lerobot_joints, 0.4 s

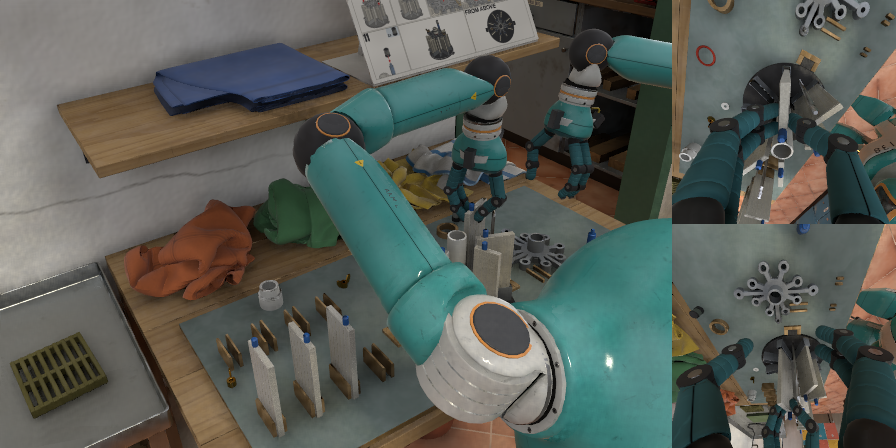R joints 98 94 -48 117 118 -90 -127, 428 -251 188, 0 26 -97, -100 0 0, 69, tips 0 -44 146, 12 42 147, -12 43 146. L joints 136 34 -78 92 -70 92 -69, 428 -69 188, 3 2 -100, -93 -37 -3, 4, tips 0 10 145, 12 -11 146, -12 -11 146. Torso joints 379. Base. Camera -257 574 753, 74 -41 -53, -51 -86 -6
{"right_j1.pos": 98.4, "right_j2.pos": 93.6, "right_j3.pos": -48.3, "right_j4.pos": 116.7, "right_j5.pos": 117.6, "right_j6.pos": -90.3, "right_j7.pos": -127.4, "right_grip.pos": 55, "right_thumb_x.pos": 0.0, "right_thumb_y.pos": -43.5, "right_thumb_z.pos": 145.6, "right_index_x.pos": 11.5, "right_index_y.pos": 42.5, "right_index_z.pos": 146.7, "right_middle_x.pos": -11.5, "right_middle_y.pos": 42.8, "right_middle_z.pos": 146.4, "left_j1.pos": 136.5, "left_j2.pos": 33.5, "left_j3.pos": -78.1, "left_j4.pos": 92.2, "left_j5.pos": -69.9, "left_j6.pos": 91.7, "left_j7.pos": -69.4, "left_grip.pos": 3, "left_thumb_x.pos": 0.0, "left_thumb_y.pos": 10.2, "left_thumb_z.pos": 144.9, "left_index_x.pos": 11.5, "left_index_y.pos": -10.7, "left_index_z.pos": 146.1, "left_middle_x.pos": -11.5, "left_middle_y.pos": -10.6, "left_middle_z.pos": 146.3, "t1.pos": 379.2, "forward.pos": 0.0, "left.pos": 0.0, "turn_left.pos": 0.0}

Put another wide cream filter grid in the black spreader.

{"right_j1.pos": 98.4, "right_j2.pos": 93.6, "right_j3.pos": -48.3, "right_j4.pos": 116.7, "right_j5.pos": 117.6, "right_j6.pos": -90.3, "right_j7.pos": -127.4, "right_grip.pos": 55, "right_thumb_x.pos": 0.0, "right_thumb_y.pos": -43.8, "right_thumb_z.pos": 145.6, "right_index_x.pos": 11.5, "right_index_y.pos": 43.1, "right_index_z.pos": 146.7, "right_middle_x.pos": -11.5, "right_middle_y.pos": 42.8, "right_middle_z.pos": 146.4, "left_j1.pos": 135.8, "left_j2.pos": 33.3, "left_j3.pos": -78.4, "left_j4.pos": 92.5, "left_j5.pos": -70.6, "left_j6.pos": 91.0, "left_j7.pos": -69.2, "left_grip.pos": 0, "left_thumb_x.pos": 0.0, "left_thumb_y.pos": -12.8, "left_thumb_z.pos": 132.8, "left_index_x.pos": 11.5, "left_index_y.pos": 8.2, "left_index_z.pos": 137.1, "left_middle_x.pos": -11.5, "left_middle_y.pos": 8.8, "left_middle_z.pos": 137.4, "t1.pos": 379.2, "forward.pos": 0.0, "left.pos": 0.0, "turn_left.pos": 0.0}
